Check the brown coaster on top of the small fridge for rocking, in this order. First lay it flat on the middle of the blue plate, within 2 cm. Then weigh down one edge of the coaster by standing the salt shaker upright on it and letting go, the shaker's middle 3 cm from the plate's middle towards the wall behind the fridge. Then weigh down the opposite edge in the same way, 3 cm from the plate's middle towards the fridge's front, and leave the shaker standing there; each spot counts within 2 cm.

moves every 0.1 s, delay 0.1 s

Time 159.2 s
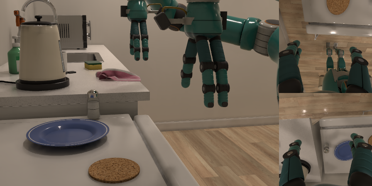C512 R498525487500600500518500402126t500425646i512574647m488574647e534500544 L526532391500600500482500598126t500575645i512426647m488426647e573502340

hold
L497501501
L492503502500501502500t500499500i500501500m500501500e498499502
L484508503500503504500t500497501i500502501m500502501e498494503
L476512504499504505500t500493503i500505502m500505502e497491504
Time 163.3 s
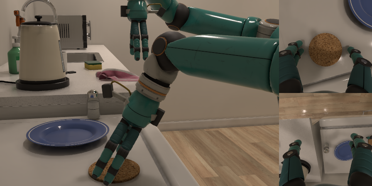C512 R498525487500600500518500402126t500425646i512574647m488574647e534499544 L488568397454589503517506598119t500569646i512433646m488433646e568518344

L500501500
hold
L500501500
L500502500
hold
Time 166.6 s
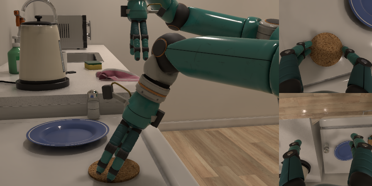C512 R498525487500600500518500402126t500425646i512574647m488574647e534499544 L488569397454589502517506598080t500553646i512459647m488453646e568518344

Lt500492500i500504500m500510500
Lt500492500
Lm500510500
Lt500494501i500503500m500509500
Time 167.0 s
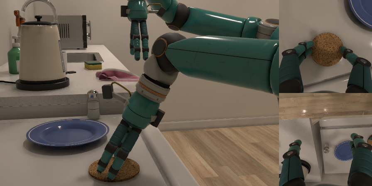C512 R498525487500600500518500402126t500425646i512574647m488574647e534499544 L487569397454589503517506598072t500548645i512463647m488455646e568518344

Lt500493500i500503499m500510499
Lt500492500i500504499m500511499
Lt500491500
Lt500490500i500503500m500513500
Lt500489499m500514499
hold
L500502499
L500501499
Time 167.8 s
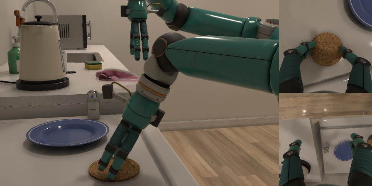C512 R498525487500600500518500402126t500425646i512574647m488574647e534499544 L488569397454589503517506598069t500547645i512468646m488455647e568518344

L500499499
L500497499
L500494500
L500492500
L500492500
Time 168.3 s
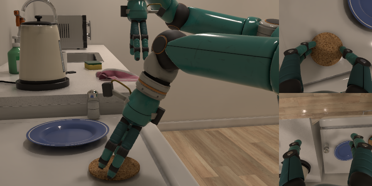C512 R498525487500600500518500402126t500425646i512574647m488574647e534499544 L488567397454589503517506598069t500547645i512468646m488454647e568517343

hold
hold
hold
L499499500
L499497501
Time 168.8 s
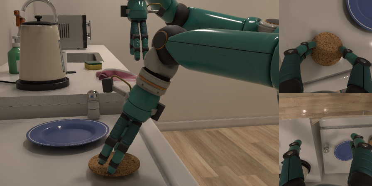C512 R498525487500600500518500402126t500425646i512574647m488574647e534499544 L488565396454589503517506598069t500547645i512468646m488454647e568517344

L498495503
L497493505
L494491508
L492490512
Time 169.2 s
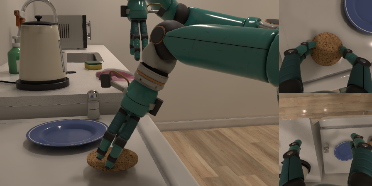C512 R498525487500600500518500402126t500425646i512574647m488574647e534499544 L486562399454589503517506598069t500547645i512468646m488454647e566516345

L488489517
L484489521
L480490527
L477492531
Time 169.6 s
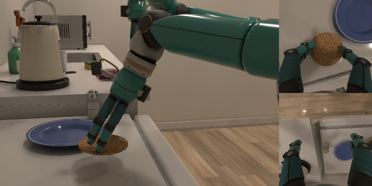C512 R498525487500600500518500402126t500425646i512574647m488574647e534499544 L479558408455589503517506598069t500547645i512468646m488454647e560514355

L474494535
L473497537
L473500537
L473502535
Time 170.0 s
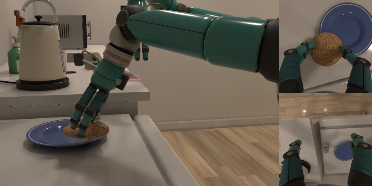C512 R498525487500600500518500402126t500425646i512574647m488574647e534499544 L468556423455589503517506598069t500547645i512468646m488454647e551513374

L477504532
L481507527
L484508521
L488509516
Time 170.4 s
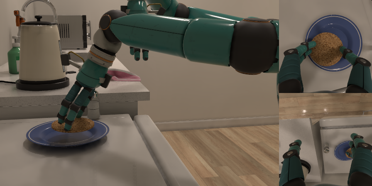C512 R498525487500600500518500402126t500425646i512574647m488574647e534499544 L459559435455589503517506598069t500547645i512468646m488454647e547514392

L491508512
L494508508
L497506505
L499504502
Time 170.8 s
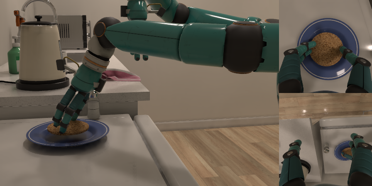C512 R498525487500600500518500402126t500425646i512574647m488574647e534499544 L456562439455589503517506598069t500547645i512468646m488454647e547515400

hold
hold
L499500500
hold
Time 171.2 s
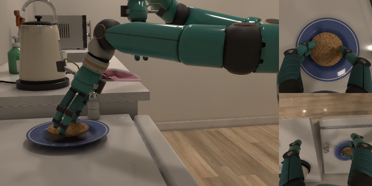C512 R498525487500600500518500402126t500425646i512574647m488574647e534499544 L456563439454589502517506598069t500547645i512468646m488454647e547515400

hold
hold
L501502501
L501504501
L501505501
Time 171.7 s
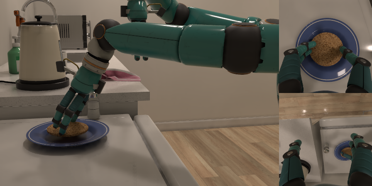C512 R498525487500600500518500402126t500425646i512574647m488574647e534499544 L456563440454589503517506598069t500547645i512468646m488454647e547515400

L501504501
L501504500
L500504500
L500503500
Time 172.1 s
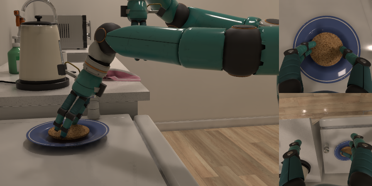C512 R498525487500600500518500402126t500425646i512574647m488574647e534499544 L456565440454589503517506598069t500547645i512468646m488454647e547516400

L500502500
L500502499
L500502500
hold
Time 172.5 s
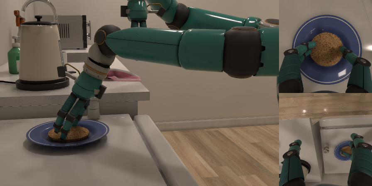C512 R498525487500600500518500402126t500425646i512574647m488574647e534499544 L456566440454589503517506598069t500547645i512468646m488454647e547517399

L500501500
L500501500
L501502500
hold
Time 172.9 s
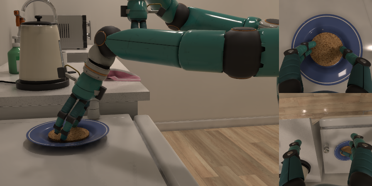C512 R498525487500600500518500402126t500425646i512574647m488574647e534499544 L456567440454589503517506598069t500547645i512468646m488454647e547517399

L500502500
hold
L500500500
hold
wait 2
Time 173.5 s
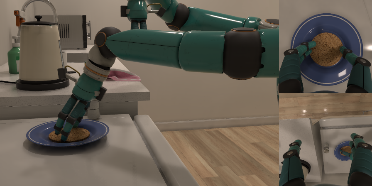C512 R498525487500600500518500402126t500425646i512574647m488574647e534499544 L456567440454589503517506598069t500547645i512468646m488454647e547517399

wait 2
Lt500490500
Lt500492500i500498500m500512499
Lt500500501i500489501m500502500
Lt500507500i500480501m500493500
Lt500510500i500479500m500490500
Lt500511500m500489500
Lt500509500m500494500
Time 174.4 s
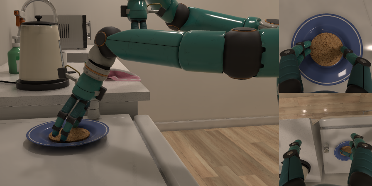C512 R498525487500600500518500402126t500425646i512574647m488574647e534499544 L456567440454589503517506598088t500553646i512449647m488448647e547517399

Lm500498500
Lt500502499i500499500
hold
Lt500501499
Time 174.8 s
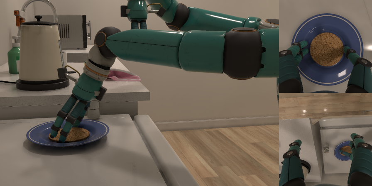C512 R498525487500600500518500402126t500425646i512574647m488574647e534499544 L456567440454589503517506598096t500558646i512445646m488445647e547517399

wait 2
L500499500
L500497500t500501500
L500493500t500500501
L501490499t500499500
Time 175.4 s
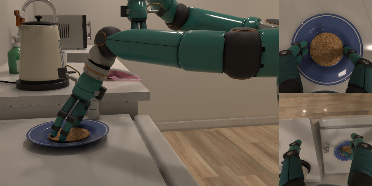C512 R498525487500600500518500402126t500425646i512574647m488574647e534499544 L456566440454589503517506598097t500558645i512445646m488445647e547517399

L502487497
L503484496t500499500
L506482495
L508481492
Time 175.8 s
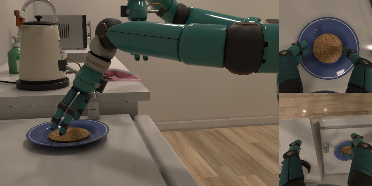C512 R498525487500600500518500402126t500425646i512574647m488574647e534499544 L458560439454589503517506598096t500557645i512445646m488445647e547513395

L512481488
L515482485
L519482481
L522482478
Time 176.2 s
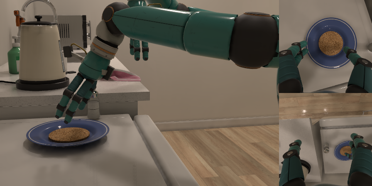C512 R498525487500600500518500402126t500425646i512574647m488574647e534499544 L463552433454589503517506598096t500557645i512445646m488445647e548509383

L526484474
L529486471
L532488469
L534489467
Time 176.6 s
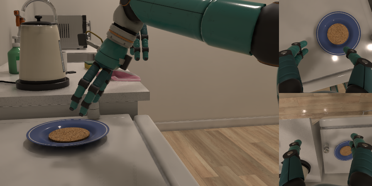C512 R498525487500600500518500402126t500425646i512574647m488574647e534499544 L475545421454589502517506598096t500557645i512445646m488445647e555507365

L535491465
L535493464
L534495465
L533497467
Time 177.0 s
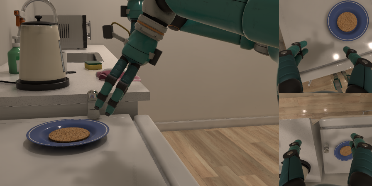C512 R498525487500600500518500402126t500425646i512574647m488574647e534499544 L490541406454589502517506598096t500557645i512445646m488444647e566505347

L530498470
L526499473
L521499477
L517500482
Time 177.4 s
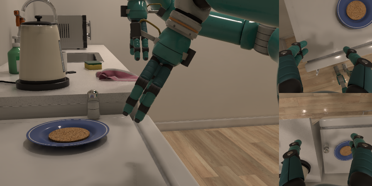C512 R498525487500600500518500402126t500425646i512574647m488574647e534499544 L503540394454589503517506598096t500557645i512445646m488444647e578505335

L512500487
L507500492
L503500497
hold
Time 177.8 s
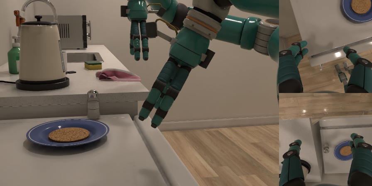C512 R498525487500600500518500402126t500425646i512574647m488574647e534499544 L508540389454589503517506598096t500557645i512445646m488444647e583504332

hold
R499502500500500501500t500502500i500499500m500499500
R497504500499500502500t500505502i500496501m500496501e502497505
R494507500499499504500t500503500i500497500m500497500e504495508
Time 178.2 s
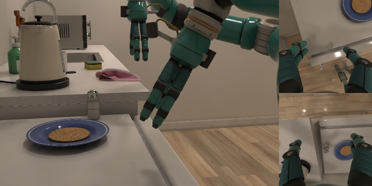C512 R498526487499600500518500402126t500427646i512572647m488572647e534499545 L508540389454589503517506598096t500557645i512445646m488444647e583504332

R491510500499498506500t500504501i500497501m500497501e506494509 Le500500500
R489515499498498508500t500512503i500491503m500491503e507496512
R486517500497498510500t500503499i500497499m500497499e507497513
R485517500497498512500
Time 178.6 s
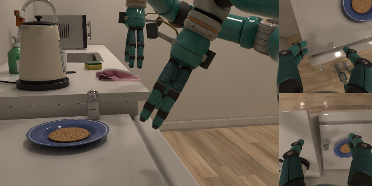C512 R492532487487599497521500402112t500436648i512565649m488565649e537497550 L508540389454589503517506598096t500557645i512445646m488444647e582504332

R485519499496498513500t500498498i500498498m500498498
R485522499496498514500t500501499
R484520499496497514500t500503500i500496500m500496500
R485519498496497514500t500504500i500496500m500496500
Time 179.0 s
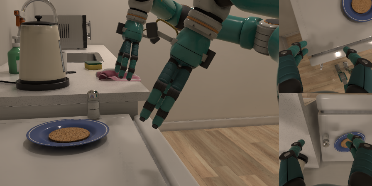C512 R485541486468594491525499403110t500435646i512563647m488563647e539501556 L508540389454589503517506598096t500557645i512445646m488444647e583504332

R487517498496497515500t500504500i500496500m500496500
R488516498496498515500i500496500m500496500
R490515498497498513500t500506500i500496500m500496500
R491513499497498512500t500507500i500496500m500496500
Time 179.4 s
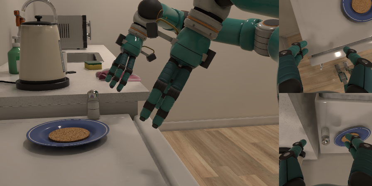C512 R479548485449585485528500404101t500440646i512558647m488558647e542506561 L508540389454589503517506598096t500557645i512445646m488444647e583504332

R493511499497498511500i500496500m500496500 L500500499
R494508499498498509500t500506500i500496500m500496500
R496506499498498507500i500496500m500496500
R498504499498499505500t500506500i500495500m500495500
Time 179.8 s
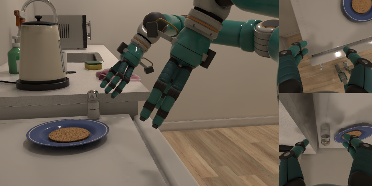C512 R476551485438576480531500405089t500447646i512554647m488554647e544509564 L508540388454589503517506598096t500557645i512445646m488444647e583504332

R499502499499499503500t500500499i500495500m500495500
Rt500500499i500495500m500495500
Rt500500499
Rt500502500
Rt500504501i500496500m500496500
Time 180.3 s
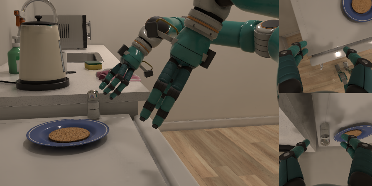C512 R476552484436574479532500405082t500449645i512548647m488548647e544510565 L508540388454589503517506598096t500557645i512445646m488444647e583504332

hold
R498502500500501500500t500504500
R497503499t500501500i500498500m500498500
R495506498500501500500t500510499i500492499m500492499
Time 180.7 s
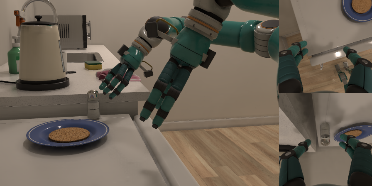C512 R476552484436574480531501405074t500453646i512545647m488545647e544511564 L508540388454589503517506598096t500557645i512445646m488444647e583504332

R493508497500502500500t500503500i500495500m500495500
R491510497500503500500t500503500i500495500m500495500e494504493
R490511497500503500500t500503500i500497500m500497500e494502492
R490511497500503500500t500509499i500493500m500493500e494505492
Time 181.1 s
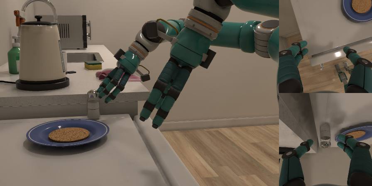C512 R472556483436574482528500404064t500458646i512539646m488539646e541512561 L508540389454589503517506598096t500557645i512445646m488444647e583504332

R490510497500503500500t500502500i500498500m500498500
R492512497500503500500i500501500m500501500
R492509498
R495506498500502500500
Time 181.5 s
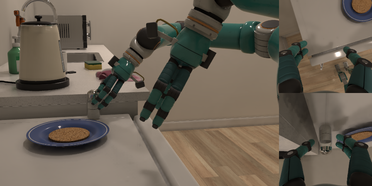C512 R468561482435574484524500403058t500461645i512537646m488537646e539515558 L508540388454589503517506598096t500557645i512445646m488444647e583504332

R496503499
R498502499
hold
hold
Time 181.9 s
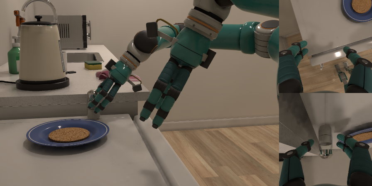C512 R467562481435575485522500403060t500461646i512538646m488538646e538516557 L508540388454589503517506598096t500557645i512445646m488444647e583504332

hold
Rt500508500i500492500m500492500
Rt500512500i500488500m500488500
Rt500512500i500488500m500488500
Rt500512500i500488500m500488500
